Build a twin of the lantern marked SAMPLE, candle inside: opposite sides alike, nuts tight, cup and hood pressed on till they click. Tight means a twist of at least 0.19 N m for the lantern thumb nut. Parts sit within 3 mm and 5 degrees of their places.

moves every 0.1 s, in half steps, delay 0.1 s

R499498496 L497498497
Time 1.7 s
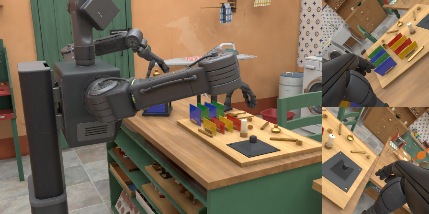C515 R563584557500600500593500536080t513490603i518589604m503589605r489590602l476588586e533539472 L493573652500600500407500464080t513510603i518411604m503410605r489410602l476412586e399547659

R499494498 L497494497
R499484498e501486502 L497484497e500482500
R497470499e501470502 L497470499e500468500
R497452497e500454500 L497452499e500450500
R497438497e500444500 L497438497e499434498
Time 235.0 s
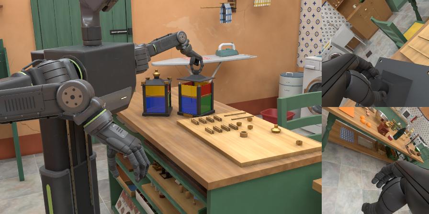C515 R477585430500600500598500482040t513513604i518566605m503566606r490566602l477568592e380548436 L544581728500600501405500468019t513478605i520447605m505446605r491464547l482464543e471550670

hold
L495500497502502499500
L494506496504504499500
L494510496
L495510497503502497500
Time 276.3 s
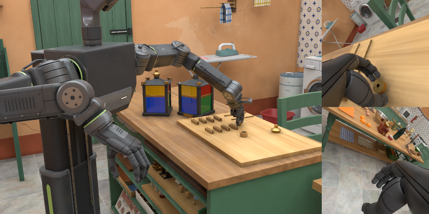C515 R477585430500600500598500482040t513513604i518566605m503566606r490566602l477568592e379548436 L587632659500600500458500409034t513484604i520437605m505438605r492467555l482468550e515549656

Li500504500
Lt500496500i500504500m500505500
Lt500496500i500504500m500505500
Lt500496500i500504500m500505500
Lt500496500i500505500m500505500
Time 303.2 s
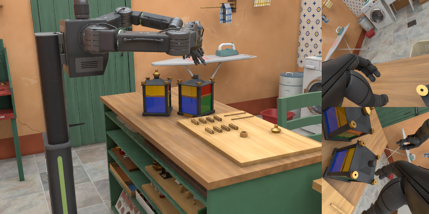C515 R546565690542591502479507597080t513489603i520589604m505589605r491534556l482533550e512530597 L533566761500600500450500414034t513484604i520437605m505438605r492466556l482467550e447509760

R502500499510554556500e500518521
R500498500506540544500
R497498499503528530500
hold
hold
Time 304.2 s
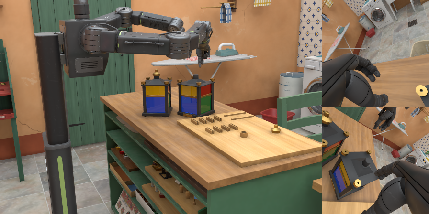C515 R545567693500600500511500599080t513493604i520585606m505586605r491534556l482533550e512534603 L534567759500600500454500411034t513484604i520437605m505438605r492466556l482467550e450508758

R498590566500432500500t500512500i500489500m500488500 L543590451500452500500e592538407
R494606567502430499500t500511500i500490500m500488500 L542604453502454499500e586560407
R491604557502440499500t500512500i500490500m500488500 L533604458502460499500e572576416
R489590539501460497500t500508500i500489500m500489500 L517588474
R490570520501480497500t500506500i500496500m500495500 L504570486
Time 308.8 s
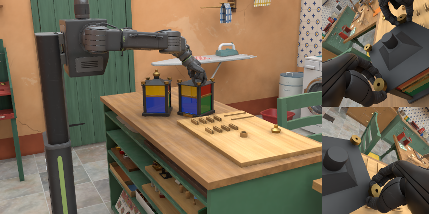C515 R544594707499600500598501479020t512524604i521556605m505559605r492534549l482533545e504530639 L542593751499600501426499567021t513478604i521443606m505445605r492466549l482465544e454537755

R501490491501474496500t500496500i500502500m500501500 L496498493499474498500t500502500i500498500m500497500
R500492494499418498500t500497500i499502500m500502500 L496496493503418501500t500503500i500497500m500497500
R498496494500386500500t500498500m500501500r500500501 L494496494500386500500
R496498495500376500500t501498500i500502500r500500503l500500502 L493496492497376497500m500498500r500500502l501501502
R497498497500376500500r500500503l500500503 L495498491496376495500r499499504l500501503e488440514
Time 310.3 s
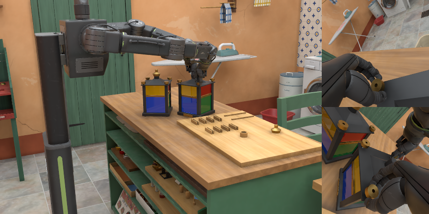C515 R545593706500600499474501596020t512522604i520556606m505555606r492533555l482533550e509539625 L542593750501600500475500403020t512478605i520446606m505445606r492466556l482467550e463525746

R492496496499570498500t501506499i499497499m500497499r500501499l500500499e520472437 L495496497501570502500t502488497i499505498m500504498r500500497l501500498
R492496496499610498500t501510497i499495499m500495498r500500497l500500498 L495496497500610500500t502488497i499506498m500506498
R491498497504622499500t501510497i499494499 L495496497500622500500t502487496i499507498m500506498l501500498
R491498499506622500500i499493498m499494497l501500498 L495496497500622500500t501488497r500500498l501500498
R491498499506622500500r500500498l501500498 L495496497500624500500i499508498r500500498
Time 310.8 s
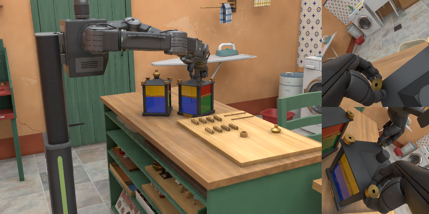C515 R545593706501600498525502597019t511523604i520555605m506554605r492533553l482533548e511533618 L542593750500600500431500428018t514476604i520446605m505445605r492466553l483467548e458523753

R493498498504626501500t503509498r500500498 L495496497498628501500r500500498l500500498
R495496497504628499500i499495499m500493498r500500498l500500498 L497496497497630499500
R497496499503626497500r500500498l500500498e487528557 L497494499499626496500t500489497r500500498l500500498e481528519
R497496499501622496500e480532574 L497494499499622496500e496562501
R497498497501628496500r499500498l500500498 L499494498499626496500
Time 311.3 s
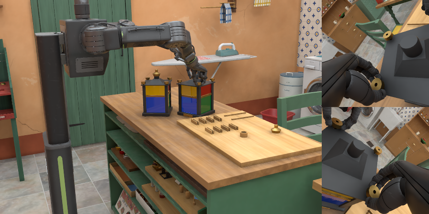C515 R545593706499600500590501544018t512524604i520554605m505555605r492533550l483533545e510525623 L542593750498600500400498507017t513475604i520445606m505445605r492467550l482467545e448525762

R497498497499634496500e452514618 L500494500497632499500r500499498l500499499
R495498497499614496500e450502613 L497496497494612496500
R496496499499572496500 L496496493494574496500
Rt500509498r500501499l500501499
R495496497499512498500
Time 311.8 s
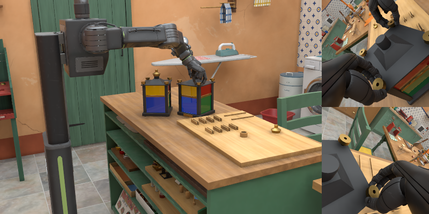C515 R545593706500600500596500471018t512524604i520554605m505554605r491533548l482533543e503527641 L542593751500600500431500573017t514476605i520445606m505447605r492466548l482466544e456537754

Lt498493498i499507498m500502499r499499499l500499499
hold
Rr500501500l500501500 L494496496
Lt499491498r500499500
hold
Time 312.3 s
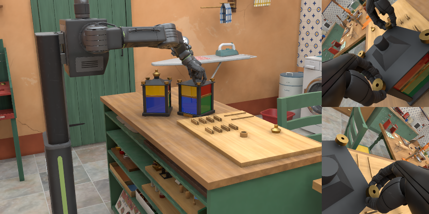C515 R545593706500600499595500470018t512524604i520554605m505554605r492534548l482535543e502527642 L542593751500600500432500574018t513477605i521446606m505446605r491465547l482465543e456537753

L494496494
Ri499494498r500501499
hold
L494496494
Lt502491498
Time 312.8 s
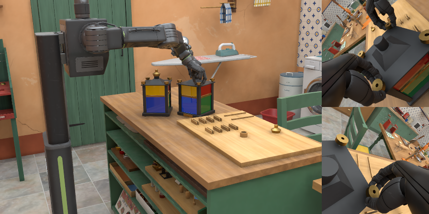C515 R545593706500600499595500469017t512524604i520554605m505554605r492535547l482535543e502527642 L542593750500600500432500574018t512477605i520446605m505446605r492464547l482465543e456537754

hold
Lt503490497m500503499
Rt501506499i499496499m500495498 Lt502492498i499504499m500502499
Rt500502500i500499500m500498500 Lt500498500i500501500m500501500
R497498497t500499500i500501500m500501500 Lt500501500i500499500m500499500
Rt500499500i500501500m500501500 L494498496t500501500i500499500m500498500
Rt500498500i500502500m500502500 Lt500502500i500498500m500498500
Rt500497500i500502500m500502500 Lt500502500i500497500m500498500
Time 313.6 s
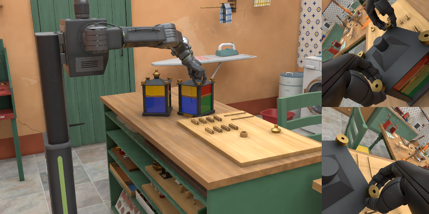C515 R544593706500600500595500470021t512523604i520556606m505557606r492535547l482535543e502527642 L542593750500600500432500574021t511478605i521445606m505444605r492464547l482465543e456537754

Rt500496500i500504500m500503500 Lt501504500i500495500m500496500r500500501l500500501
Lt501503500m500496500l500501503
Ri500502500r500500501l500499502 Lm500498500r500502505l500502505
Rt501499500r500499503l501498503 Lr500501503
R497498497500490500500m500501499r500498506l501498505 L497496497500490500500i499500500l500500503
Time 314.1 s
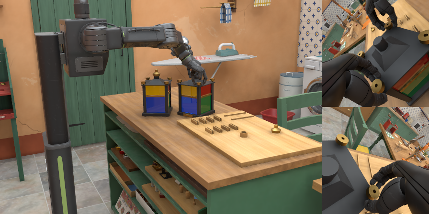C515 R544593706500600500595500470028t512519604i520560606m505560606r492535547l482534544e502528642 L542593750500600500432500574029t512482605i521440606m505440605r492466551l482467546e456537754

R499498496500450500500r500499505l500500503 L497496497500450500500r500500502l500500502
R499498496500408500500l500500502 L497498499500408500500l501500501
R498498494500384500500r500500503l500500501e545496399 L496498495499384498500t500499500l501500501
R496496495502376499500r500500502l501499502 L495496491499378496500r500500502l501500501
R496496495503376501500r500500502l500500501 L496496489499380496500
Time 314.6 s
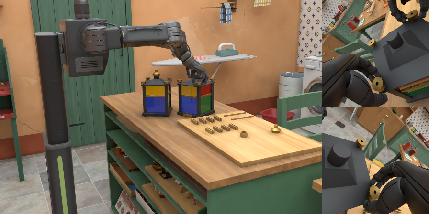C515 R544593706500600499597500524029t513519604i520560606m505561605r492534554l482533549e509526629 L541593751498600501404498526029t512482605i520440606m505440605r492466553l482467549e448531762

R499496496503374501500l500500501 L497496490497378497500l500500501e513464494
R499498496503372501500l500500501 L498496494499372496500r500500501e526480477
R499498496504372501500 L501496497501370496500
R501496497504374499500 L502496499503372495500
R503494497506374498500t500504500i500495500m500497500 L501496497503372497500t500495500i500505500m500504500e571498427
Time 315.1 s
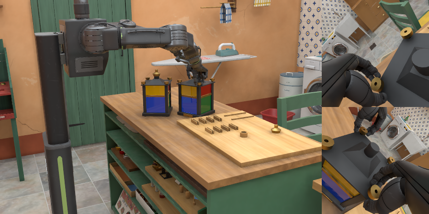C515 R544593706499600498551502586029t513519604i520560606m505561605r492534555l482533550e511527618 L541593750499600499413499451029t512481605i520440606m505440605r492466555l482467550e450525760

R503496497504368501500t500505500i500494500m500496500 L499498498502366499500t500494500i500506500m500505500e581498407
R499496498505368503500t500505500i500494500m500496500 L497496497503368501500t500494500i500506500m500505500
R494498500507400502500t500504500i499498500m500496500 L494496496503400501500t500496500i500502500m500505500
R492498501506450500500t500504500m500496500 L492496496503450501500t501496499i500502499m500501499
R491498499502522499500t500501500i499496499m501500500 L492498496501520502500t501492497i500504498m500504498r500500498l500500498
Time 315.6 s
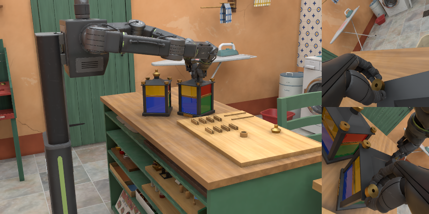C515 R545593706500600500472500596020t513524605i520556606m505555605r492534555l482533550e508539626 L542593750501600500476500403019t512476605i520445606m505444606r492466555l482467550e463526745

R493498498499580498500t500505498i500494498m500499499r500500499l500500499e523474434 L492498496500580500500t502488496i499506498m500506497l501500498e463480554
R492498496499614498500t501511497i500493498m500498499r500500497l501500498 L493498498500612500500t501490497r500500498
R491496497504622499500t502512496i499493498m500496498 L493496498500622500500t500490497i499507499r500500498l501500498
R491498497504620501500i498492498m500496499l501500498 L495498497500622500500r500500498
R491498499504622501500t504511497r500500498l500500498 L495498497498626501500i499507498m499506498r500500498l500500498
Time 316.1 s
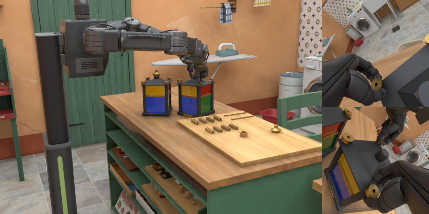C515 R545593706501600498528502596017t510525604i521555605m505554604r492534553l483533548e511533617 L542593750500600500429500430017t514474604i520445606m506444605r492466552l483467548e457523754

R493496498504626499500r500500498l500500498 L495496497498630501500r500500498l500500498
R494496500503628497500r500500498l500500498e491522543 L496496499497630499500e473518528
R496494499503626495500 L496496499499624496500m500507498r500500498l500500498
R496496499503624495500t504508499i499493499m500496499r500500498e477528579 L500494500498622494500t500494499i499505499m501505499
R497496499501628496500t501503500i500498500m500499500r500501500 L500494500499626496500t500498500i500502500m500502500r500499500l501500500e527592472
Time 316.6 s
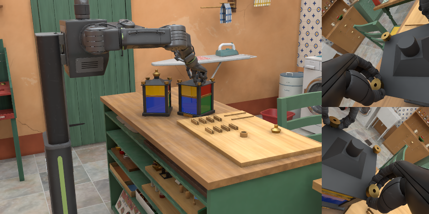C515 R545593706499600500591501541017t511526604i520555606m505555605r492534550l482533545e511528622 L541593750498600501401498510016t513474604i520446605m504444605r492466549l482467545e448525762

R496496501499632498500t499500500i500501500m500501500r500500501l500500501e449494623 L500496500497632497500t500500499i500499500m500499500r500500501l500500501
R496496501499606498500t500499500m500502500 L497500499494606496500t499500499i500498500m499497500
Rt500498499i500502499m500502499 L496500495t498500499i500498500m500497500
R499498496499492498500t501498499i500502499m500502499 L496500493497492499500t499501500i500498500m500497500
R498498494499430498500t500497500i500504500m500503500e529502438 L496498493500428500500t500502500i500497500m500497500
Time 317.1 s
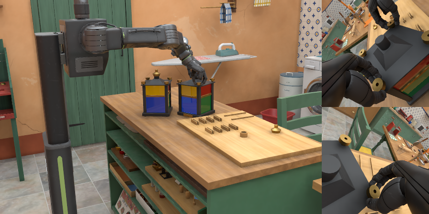C515 R545593707500600500597500475022t510523604i520557605m505558604r492534551l482533546e503528640 L542593751500600500429500570023t513478604i520443606m504442605r492466550l482467545e455538755

R498496492499390498500 L494496494502388499500t500502500m500499500
R496496495499376498500m500501500 L493496490499376498500t500502500i500498500r500500502l500500501
R497496497502374499500t501499500r500500502l500500501 L494496489499376496500r500500503l500500502e485434518
R499498496502372499500t502499500r500500503l500500502 L497498490496378495500t500502501m501500500r500500503l500500503
R501498496503372501500l500500502 L498498494499376496500r500500503l500500503
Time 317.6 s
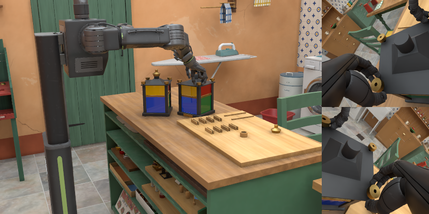C515 R544593706500600499590501544027t510520604i520561606m505560605r492534552l482533547e510528625 L541593750498600501400498505027t513480604i520440606m504440605r492466552l482467547e447530763

R501498496502372499500m500500501l500500502e510512459 L501498496499374496500t500501500e546466460
R501496497504374499500t501499501r500500502 L501496497501374497500
R502494499506376498500t501502500i500496499m500499500l500500502 L500494500503374497500t500497500i500504500r500500501
R502494499504372501500t501505500i500494500m500495500 L498496501504368499500t500495500i500507500l501500501e574508417
R502496499504366501500t501506500m500495500 L497496499504364499500e583514398
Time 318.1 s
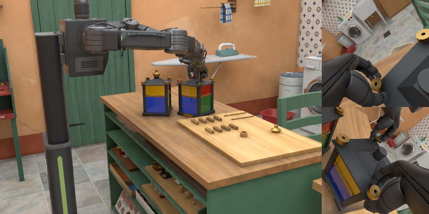C515 R544593706500600498523502597026t512520605i520559605m505559605r492534555l482533550e511531617 L541593750500600499431499428026t513480604i520442606m505440605r492466555l482467549e454524756

R496498501507390502500i500495500m500495500 L497498497503390501500t500495500i500502499
R492498501507430502500t500500499i499498500m500499500 L494496496503432501500t500499500i499503499m500501500
R491498499504500499500t500504499i499496499m500499499r500500499l500500499 L494496496501500502500t501495499i499505499m500503499r500500499l500500499
R493498498499566498500t501510497i499495498m500497498r500500497l501500498 L494496496500564500500t501491497i499507498m500505498r500500497l500500498
R492496496499608498500t501513497i499494498m500496498e526458422 L493498498500606500500t501495499i499505499m500502500e444484573
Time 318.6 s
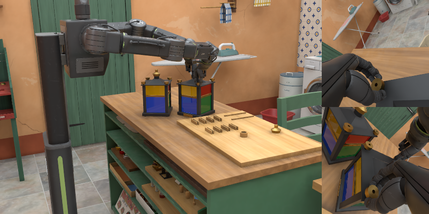C515 R545593706500600500475500597019t513523604i520555606m505554605r492534555l482533550e508540627 L542593750500600500474500403019t513476604i520445606m505442605r492466555l482467550e464525744

R493496498502622499500t501511497l501500498 L492498496500624500500t500495499i499505499m500501500l500500498
R491496499504624501500t502511497i499493498m500496499r500500498l501500498 L493498498500626500500t499494498i499506498m500502499r500500498l500500498
R491496499504624501500t503510497r500500498e504466499 L495498497500628500500t499493498i499508498m500503499r500500498e443502558
R493496498504628499500r499500498l500500498e497498516 L495498497498630501500t499492498m500504499r500500498l501500498
R494496500503628497500 L495496497499630498500t500492498r500500498
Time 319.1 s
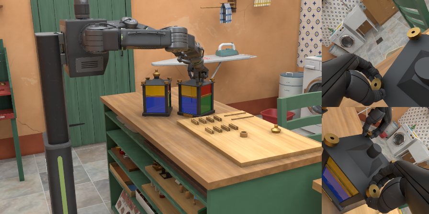C515 R545593706499600498562502578017t510526604i520555605m505555605r492533551l483533547e512530617 L542593750498600500407498463017t513474604i520446606m505443604r492466551l482467546e451523760

R496496499503626495500t505509498m500494498r500500498l500500498e485510566 L496496499499626496500r500500498l500499498
R496494501503624495500e478496587 L498494501498622494500r499500498
R496496501501628496500e465486608 L499494503499626496500r499499498l500499498e519592479
R496498501499634496500r500501498l500501499 L501496502497634497500
R496496501499612496500e449488617 L497498499495614497500
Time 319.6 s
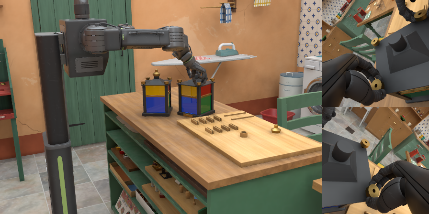C515 R545593706499600501599501510017t511525604i520555605m505554605r492533549l482533545e509530628 L542593750498600502408497540017t514475604i520447606m505444604r492466548l482466544e448531762

R497496499497572499500 L496498495492574496500
Lt497490497m500501499r500499499l500499499
R497496499t505511497r499501499l500501499
hold
L499498496500502500500
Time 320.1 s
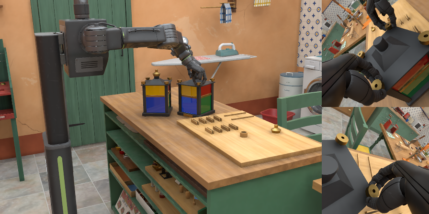C515 R544593706500600500595500470017t512525604i520555605m505554605r492535547l482534543e503528642 L541593750500600500432500573017t514475604i520447606m505444604r492465547l482465543e455539754

hold
hold
hold
Rt503508498i499495499m499497499r500501500 Lt498493498i499504499m500501500r500499500
R500496500500492500500t501502500i500499500m500499500 L499498498500492500500t499498500i500501500r500499500
R500496500500456500500t500499500i500501500m500501500r500499500e520502464 L500498500502454499500t500501500i500499500m500499500r500501500
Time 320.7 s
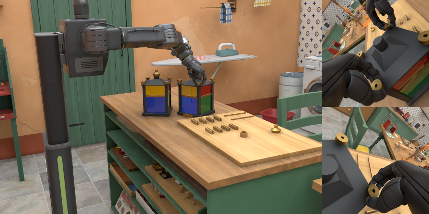C515 R544593706500600500595500470017t512525604i520555605m505554605r491535547l482535543e502528642 L541593750499600500432500574017t514476604i520447606m506444604r492465547l482465543e456539753

R500496500500412500500t500499500i500501500m501501500r500499500 L500498500502412499500t500501500i500499500m500498500r500501500
R499496498500384500500t500498500i500502500m500502500 L497498497499384498500t500501500i500498500m500497500
R499496496502374499500t500498500i500503500m500502500 L496496493497376497500t500502500i499499500m500497500e460436540
R498496494502372499500t500497500i500503500m500503500 L495498491496376495500t500503500i499498499m500497500e487444517
R498498494502372499500 L497496490498374494500m500499500e508462498
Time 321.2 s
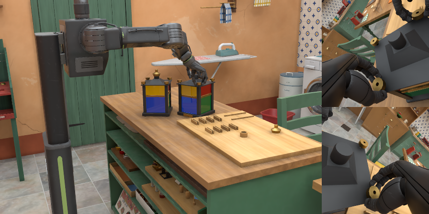C515 R545593707500600499597500523023t512521605i520558606m505556605r491535547l482535543e508527629 L542593751498600501404498527023t514478605i520443606m506441604r492465547l482465543e448533762

R498498494502370499500e514514439 L498498492499372496500m500502500
R499496498502370499500m500501500r500500503l500498502 L501496497501370496500e541498464
R502494499504372501500t501499500m500501500r500499503l500499504 L502494499501372497500e560496445
R504496499504374501500t501505500i499495500m500496500r500499508l500499507 L499496498501372497500t499495500i500504500m500498501r500501509l500502508
R504496499504372501500i499494500m500495500 L497498497502368499500t499494500e582488409
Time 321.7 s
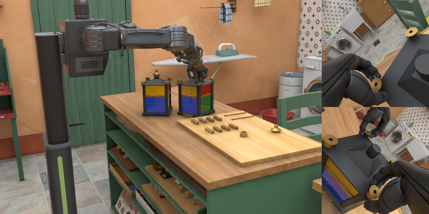C515 R544593706500600498535502594028t512519605i520560606m505559605r492534550l482533546e511532617 L542593750500600499423499437026t514480605i520442605m506442604r492465547l482465543e454527757

R499498498504370501500t500505500i500494500m500495500 L497500497503370501500i500505500e587478386
R494500500507400502500t500501500i500498500m500499500 L497496497504400501500t500498499i500501500m500501500r500500502
R491500499507444502500t500505498i500495498m500499499r500501499l501500499 L497492497504446501500t500495498i499503499m500504499r500500499l501500499
R493498498502514499500t501510497i499493498m500497498r500500497l501500498 L495490497502512499500t502489496i499505498m499506498r500500497l501500498
R493496498499574498500t501512497i499494498m500496498 L495494497500572500500t502490498i499504499
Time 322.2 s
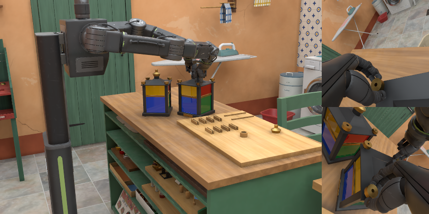C515 R545593706499600500470500595020t513523605i520555606m505555605r492534555l482533550e507539629 L542593750501600500478500402021t512476604i520444606m506441605r492466555l482467550e465524743

R492496496499610498500t502510498i499496499m500498499r500500498l501500498e528452417 L496496499500608500500t502496499i500502499m500501500r500500497l500500498
R493496498504622499500i499495498m499497499r500500498l500500498 L495496497500622500500t500495498i500503499l500500498
R491498499504622501500t502510497i499494498r500500498e511432475 L495496497500626500500t499493498i499504499r500500498e442492567
R491498499504622501500t502511497i499492498m500496499r500500498l500500498e502470499 L496498499498626501500t499492498i499504499m500503499r500500498l501500498
R494498500504624501500r500500498e497496522 L496498499498628501500i499505499m500504499r500500498
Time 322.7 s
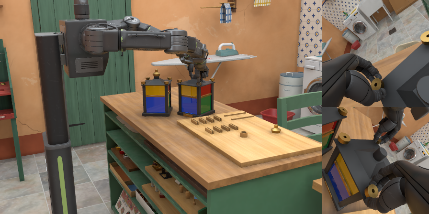C515 R545593706500600498541501591017t511525604i520555605m505554604r492533551l482533547e512529617 L542593750499600500419500441017t514474604i520445605m505442605r492466551l482467547e453521757

R496496501504626499500 L496498501499626498500r500500498l500500498
R496496501503624497500t505510497m500494498r500500498l500501498 L498496501499622496500t498492498m500505499r500499498l500500498
R496496501501620497500t504510498i498493499m500495499l500500499e478500583 L499496503498618494500t499493498r500500498
R496496501499624498500t502505499i499497499m500498499e465498601 L501496502497622497500t500497499i500502499m500502499r499500500l501500500e513594483
R496498501499632498500t499500500i500501500m500501500r500500501l500500501e453498622 L501496502497630497500t500499500i500499500m500499500r500500501l500500501
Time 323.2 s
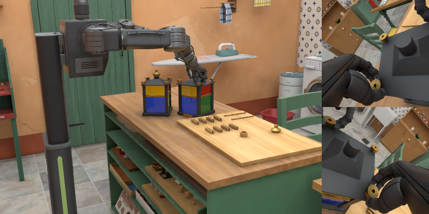C515 R545593706500600500593500537017t511524604i520554605m505554604r492533549l482534545e510529624 L541593750498600501401498514016t513474604i519446605m505443605r492466549l482467544e448527762

R496498501497616499500i501502500m500502500l500500501e447494618 L500498500495616497500t499500500i500498500m500498500
R496496501497576499500t501499500i500502500m500502500 L497500497492578496500t498500499i500497500m500496500
R497498499497516499500t502499500i500503500m500502500e488502523 L498500494495516497500t498501499i500498500m500496500
R496498495500450500500t501497500i500504500m500503500e523510455 L498500492499450498500m500498500
R496496493500404500500m500503500 L496496493502402499500i500499500m500501500
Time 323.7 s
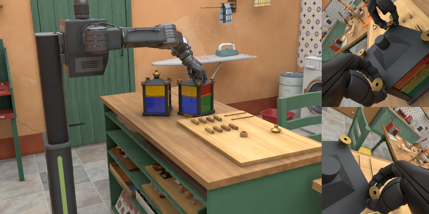C515 R545593707500600500597500474022t510522604i520557605m506557605r492533550l482533546e503528641 L542593751499600500429500571023t514477604i520443605m505440604r492466549l482467545e455538754

R496496493500382500500m500502500r500500501 L493494492499382498500
R496496495500376500500t501499500r500500502l500500501 L494496489496378495500t500499500
R498498494500374500500e524496419 L498498492496378495500t500500501r500500501
R499498496503372501500t502499500r500500502l500500501 L498498494499376496500t500502500r500500502l500500501
R501498496503372501500m500501500r500500502l500500501 L501496497499374496500t500502500i500499500e536466468
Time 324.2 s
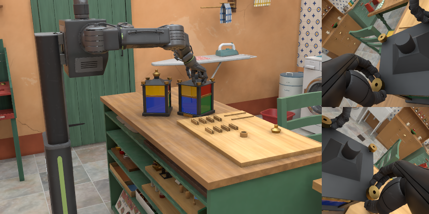C515 R544593706500600499589500546028t511519604i521560606m506559605r492533552l482533546e510528624 L541593750498600500400498504023t514477604i520442605m505441604r492466550l482467545e447528763

R501496496504374501500i499500500l500500501 L501494497501372496500t500502500r500500502l500500501
R501496497504376501500r500500502l500500501 L502494499503374497500l500500501
R501496497504376501500t500505500i500494500m500496500r500501502l501499503 L499496498504372499500t499497501i500503501m500503501r500500504l500500504
R502496499504370501500i500494500 L497498499502368499500e579510407
R500498500505378503500i500494500m500496500 L497498497502376499500t499496500i500504500m500504500
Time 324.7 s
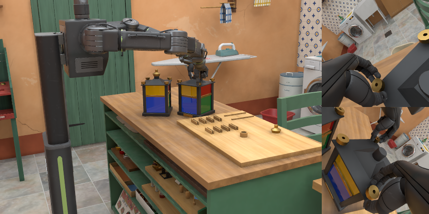C515 R545593706500600498522502598027t513520604i520559606m506560605r492533554l482533548e511534617 L542593750500600499432499427025t513479604i520441605m505442605r492466553l482467547e456524755

R494498500507412502500t500504500i500499499m500496500 L495498497503412501500t500500499i500505500m500505500
R491500499504464501500t500499500i500497499m500500501 L494498496503464501500t501495498i500503499m500501499
R492498496501532497500t500504499i499495499m500499500 L494498496501532502500t501491498i500504499m500503499r500500498l500500498
R494498496499586498500t501509498i499494499m500498499r500500498l500500498e526476424 L494498496501584502500t501487497i499504498m500504498l501500498e460482557
R492496496502616499500t501512497i499493499m500496498 L495496497500614500500t501490498r500500497
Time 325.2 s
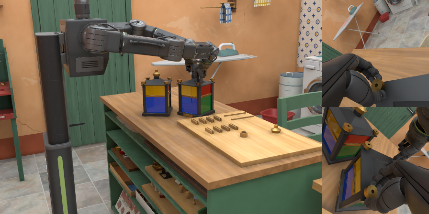C515 R546593706500600500474500597020t512523605i520555605m506555605r492534555l482532550e508540627 L542593750500600500474500403018t513476604i520446605m505444605r492466555l482467550e464525745

R493498498504624501500t502511497i499493498r500500497l501500498 L495496497500624500500m500505498l501500498
R491498499504624501500t503511497i499491498m499496499l501500498e508448480 L496496499498626501500t499491498i499505499r500500498
R492498501504624501500r500500498e501478508 L496496499498628501500m500506498r499500498l500500498e444504554
R494496500504628499500r500500498l500500498e495500529 L496498499497630499500r499500498l500500498
R496496501503628497500t505511497r500500498l500500498 L497496499499628496500
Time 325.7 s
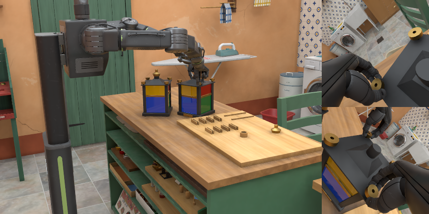C515 R545593706499600498554502584016t510525604i521555606m505554605r492534552l483533547e512530617 L542593750498600500412499453017t514475604i519446605m505444605r492466551l483467546e452523759

R496496501503626495500e482502575 L497496499499624496500r500500498l500500498
R496496501501624496500r500500498l500501498e474494595 L498496501499624496500
R496496501499630496500e460486618 L501496502499630496500
R496498501499630496500e447486628 L500498500497630497500r500499499l500499499
R496496501499598496500t506512497r499501498l500501499 L499498496494598496500
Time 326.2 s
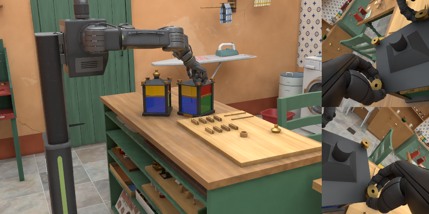C515 R545593706499600500600501503016t510525604i521554606m505553605r492534549l482533544e506529635 L542593750498600502412497547017t514475604i519446605m505445605r492466549l482467544e452535758

Lt496490497m500504498r500499499
hold
hold
R498498501500502500500t507512496i498492497r500501499l500501500 L499498496500502500500
L499498496
